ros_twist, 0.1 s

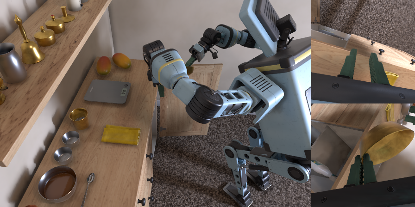R 464 278 924, -1 82 -57, -30 54 78, 4. L 372 509 949, -15 -9 -98, -78 62 6, 26. Camera -258 1027 1687, 56 -43 -71, -61 -79 0

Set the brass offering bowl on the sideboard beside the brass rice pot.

right_twist: {linear: {x: -0.007, y: -0.024, z: -0.034}, angular: {x: -0.31, y: -0.52, z: 0.11}}
right_gripper: {position: 0.000}
left_twist: {linear: {x: -0.008, y: -0.120, z: -0.001}, angular: {x: -0.31, y: -0.14, z: 0.12}}
left_gripper: {position: 0.026}
